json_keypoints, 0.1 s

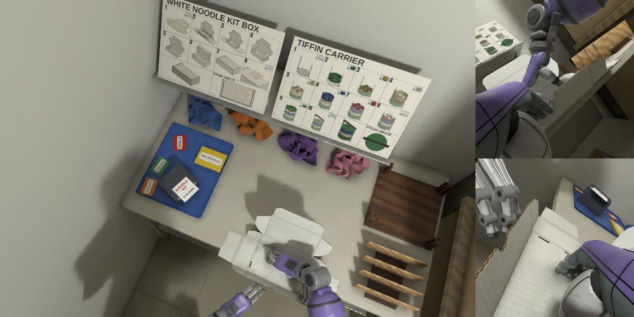R 515 1 813, 2 3 -100, 8 100 3, 96, tips 11 -15 122, 21 105 125, 1 109 124, -12 104 122. L 358 49 809, 48 -19 -85, -80 31 -52, 96, tips 15 13 123, 21 -107 123, 4 -109 124, -12 -107 122. Base. Camera 276 47 2332, 33 20 -92, 50 -86 -1
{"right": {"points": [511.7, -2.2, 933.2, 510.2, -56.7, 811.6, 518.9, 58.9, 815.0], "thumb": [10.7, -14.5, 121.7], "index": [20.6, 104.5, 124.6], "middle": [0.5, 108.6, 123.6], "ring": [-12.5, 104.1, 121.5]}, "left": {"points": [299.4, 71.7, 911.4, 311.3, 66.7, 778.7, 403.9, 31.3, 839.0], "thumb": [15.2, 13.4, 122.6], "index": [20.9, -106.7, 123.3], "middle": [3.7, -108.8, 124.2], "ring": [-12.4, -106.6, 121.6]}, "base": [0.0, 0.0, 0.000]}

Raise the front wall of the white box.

{"right": {"points": [510.4, -0.7, 921.3, 506.5, -56.1, 801.2, 513.9, 55.1, 801.4], "thumb": [14.6, -10.3, 123.8], "index": [20.6, 106.5, 124.6], "middle": [4.3, 105.0, 125.6], "ring": [-12.5, 104.6, 121.6]}, "left": {"points": [341.3, 68.1, 944.1, 325.5, 73.8, 811.9, 427.8, 33.7, 848.8], "thumb": [15.2, 13.3, 122.7], "middle": [3.7, -107.5, 124.3], "ring": [-14.4, -114.6, 118.6]}, "base": [-0.1, 0.0, 0.001]}
